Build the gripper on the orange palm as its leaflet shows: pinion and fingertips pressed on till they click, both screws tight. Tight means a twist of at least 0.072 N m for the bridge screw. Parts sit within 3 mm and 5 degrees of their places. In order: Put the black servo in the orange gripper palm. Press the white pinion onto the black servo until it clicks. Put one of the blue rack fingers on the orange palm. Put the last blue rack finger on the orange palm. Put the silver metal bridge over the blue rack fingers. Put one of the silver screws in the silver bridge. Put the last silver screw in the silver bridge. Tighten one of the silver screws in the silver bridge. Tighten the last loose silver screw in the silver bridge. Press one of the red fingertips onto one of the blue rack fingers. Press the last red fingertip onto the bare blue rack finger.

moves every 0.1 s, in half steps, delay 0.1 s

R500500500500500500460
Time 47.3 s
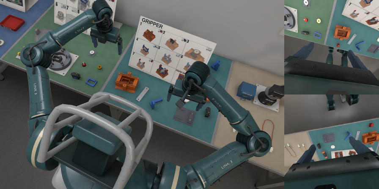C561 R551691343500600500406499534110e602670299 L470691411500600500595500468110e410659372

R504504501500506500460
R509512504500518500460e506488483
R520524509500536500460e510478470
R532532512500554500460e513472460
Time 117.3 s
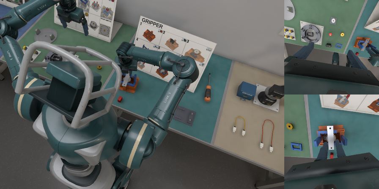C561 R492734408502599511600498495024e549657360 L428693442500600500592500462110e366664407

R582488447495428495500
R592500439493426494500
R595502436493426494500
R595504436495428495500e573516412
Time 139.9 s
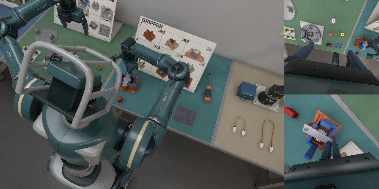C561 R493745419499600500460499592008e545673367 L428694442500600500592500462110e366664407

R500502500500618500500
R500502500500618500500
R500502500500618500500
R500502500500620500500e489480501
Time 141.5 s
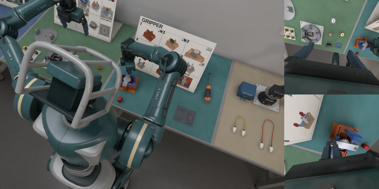C561 R493746419500600501509501400008e537658367 L428694442500600500592500462110e366664407

R501502498500570500507
hold
R499500502500504500500
hold
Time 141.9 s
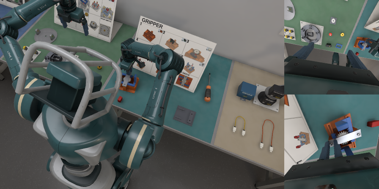C561 R494746419500600501457501410015e534655367 L428693442500600500592500462110e366664407

hold
hold
R500500500500452500500
R500500500500404500500
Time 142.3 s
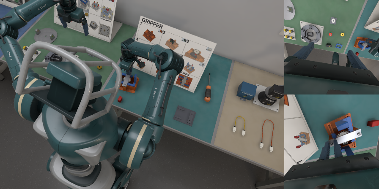C561 R493746419500600501459501409015e533655367 L428693442500600500592500462110e366664407

R500500500500382500500
R500500500500380500500
R500500500500382500500
R500500500500382500500
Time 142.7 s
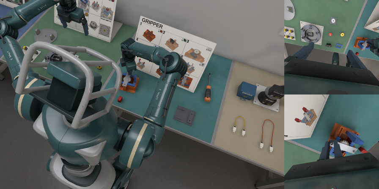C561 R493746419500600501542501409015e538660367 L428693442500600500592500462110e366664407

R499500502500382500500
R499500502500384500500e510516501
R500500500500382500500
R500498500500382500500
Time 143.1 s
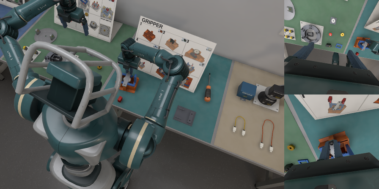C561 R493746419500600501596500472015e541664367 L428693442500600500592500462110e366664407

R500500500500382500500
R499500502500384500500
R500500500500382500500
R500500500500382500500
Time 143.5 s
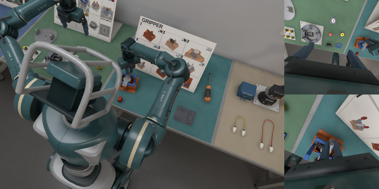C561 R493746419500600500583500555015e543668367 L428693442500600500592500462110e366664407

R500500500500382500500e506512500
R500500500500382500500
R500500500500382500500
R500500500500382500500
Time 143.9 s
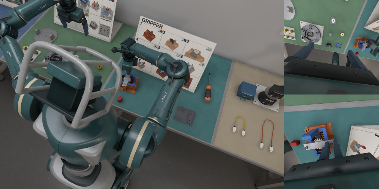C561 R493746419500600501512499599015e545672368 L428693442500600500592500462110e366664407

R499500502500382500500
R500500500500382500500
R500500500500384500500e502508501
R500500500500382500500
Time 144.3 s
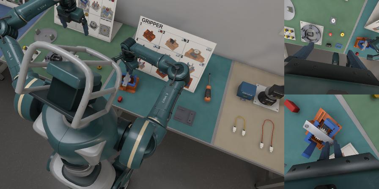C561 R493746419500600501432499574015e546675368 L428693442500600500592500462110e366664407

R499498502500382500500
R500500500500382500500
R500500500500382500500
R500500500500390500485
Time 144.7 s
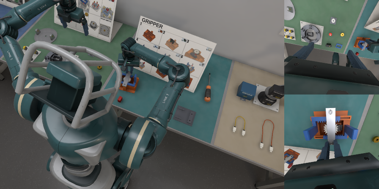C561 R493745419499600501400499496015e546677367 L428693442500600500592500462110e366664407

R502500501501432498500
R500500500501474498500
hold
R500500500500508500500e501492498
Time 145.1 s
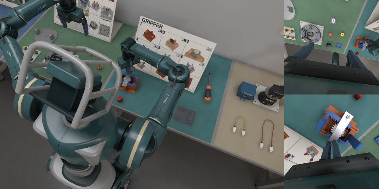C561 R493745419500600501410500455008e547678368 L428693442500600500592500462110e366664407

R500502500500550500500e498490499
R500502500500594500500
R500502500500616500500
R500502500500620500500
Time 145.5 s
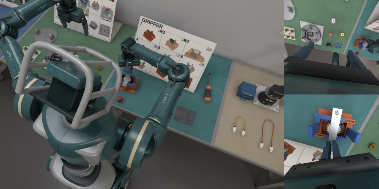C561 R493745420500600501400500500008e546677368 L428693442500600500592500462110e366664407

R498502499500620500500e496490501
R498502499500622500500
R498502499500620500500
R498502501502620501500e494484500
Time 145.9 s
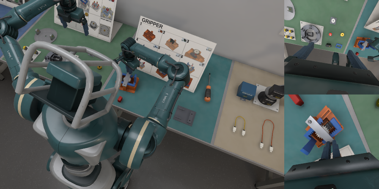C561 R494745419500600500436500577008e546675368 L428693442500600500592500462110e366663407

R496502501502622501500
R496502501502620501500
R498502501499620502500
R498502501501622502500
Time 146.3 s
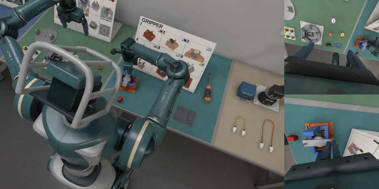C561 R494745419500600500520500598008e545672368 L428693442500600500592500462110e366664407

R499502502502620501500e492480500
R499502502500622500500
R499502502500622500500
R499502502500622500500
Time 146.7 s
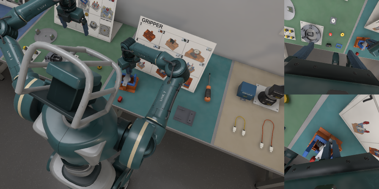C561 R493745419500600500589500547008e543669368 L428693442500600500592500462110e366664407

R501502502501620498500
R501502502501622498500
R501502502502620501500e485476500
R503502503502622501500
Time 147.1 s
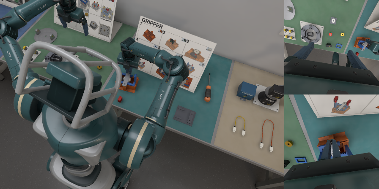C561 R493745419499600500592501461008e541666368 L428693442500600500592500462110e366664407

R504502501501622498500
R504502501499620498500
R504502501498620499500
R504502499500622500500
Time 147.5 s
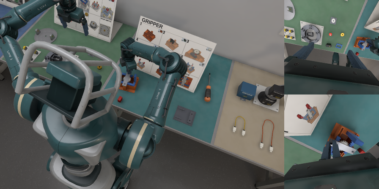C561 R493745420499600501529501404008e538660367 L428693442500600500592500462110e366664407

R504502499501622498500
R502502499499612498515e471474499
R502502499498572499507
R500500500500528500500
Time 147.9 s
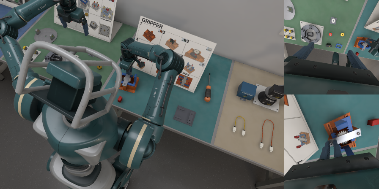C561 R493746420500600501449500414017e534656367 L428694442500600500592500462110e366664407

hold
R500500500500500500500
hold
hold
R500500500500450500500
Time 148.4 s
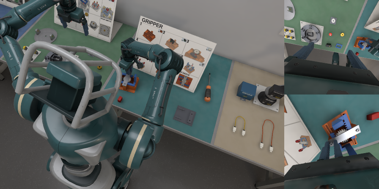C561 R493746420500600501444500417015e533655367 L428693442500600500592500462110e366664407

R500500500500402500500
R500500500500380500500
R500500500500380500500
R500500500500378500500
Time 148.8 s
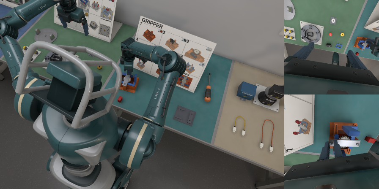C561 R493746420500600501508501400015e536658367 L428693442500600500592500462110e366664407

R500500500500380500500
R500500500500380500500
R500500500500378500500
R500500500500378500500
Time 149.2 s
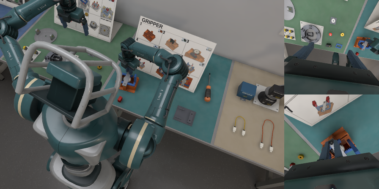C561 R493746419500600500582500443015e540663367 L428693442500600500592500462110e366664407

R499500502500378500500
R499500502500380500500e508516500
R500500500500380500500
R500500500500378500500
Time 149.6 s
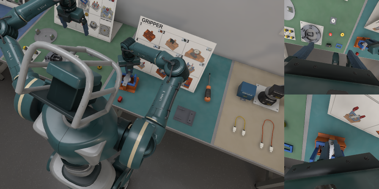C561 R493745420500600501596500528015e542668368 L428694442500600500592500462110e366664407

R500500500500380500500
R500500500500380500500
R500500500500380500500e504512501
R500500500500378500500
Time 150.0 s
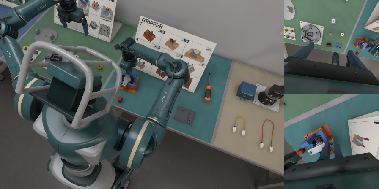C561 R493746420500600501539499592015e544671368 L428693442500600500592500462110e366664407

R500500500500380500500
R500500500500380500500
R500500500500378500500
R500500500498378499500e502510501
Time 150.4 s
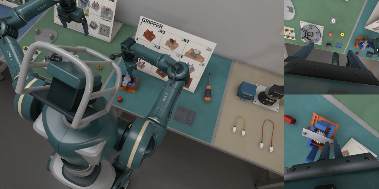C561 R493745420500600501454499589015e546674368 L428693442500600500592500462110e366664407

R500500500498380499500
R499500502500380500500
R500500500500380500500
R500500500500378500500
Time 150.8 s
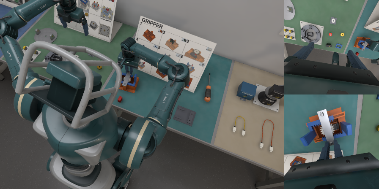C561 R493746420500600501402500521015e546677368 L428693442500600500592500462110e366664407

R500500500500386500485
R500500500500428500500e498498501
R500500500500472500500
hold
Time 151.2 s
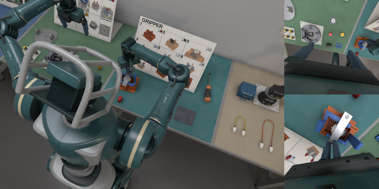C561 R493745420500600500409500457008e546678368 L428694442500600500592500462110e366664407

R500500500500508500500
R500500500500550500500
R500502500500594500500
R500502500500618500500
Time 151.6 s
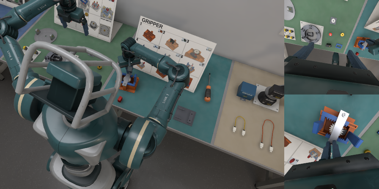C561 R493745420500600500402500479008e546678368 L428693442500600500592500462110e366664407

R500502500500622500500
R500502500500620500500
R498502499500620500500e494482500
R498502499500620500500
